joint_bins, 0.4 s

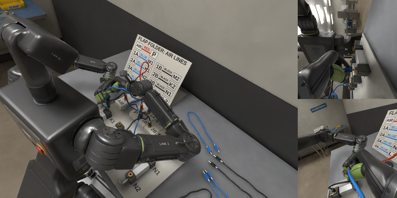R joints 57 32 -64 120 88 -48 47, 304 91 189, -60 56 -57, 69 73 0, 2, tips 15 35 124, 16 59 125, 6 44 74, -10 40 65, -21 39 59. L joints 69 43 -91 92 -35 93 22, 300 95 75, -32 -74 -59, 94 -17 -30, 0, tips 9 -37 123, 17 -58 126, 7 -45 63, -10 -43 56, -22 -42 51. Torso joints 415. Base. Camera -120 -462 826, 58 40 -71, 61 -79 6

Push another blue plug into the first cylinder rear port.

128 128 128 128 128 128 128 3 128 128 128 128 128 128 128 128 128 128 128 128 128 128 128 124 124 126 120 129 130 127 1 128 128 128 128 128 128 128 128 128 128 128 128 128 128 128 128 128 128 128
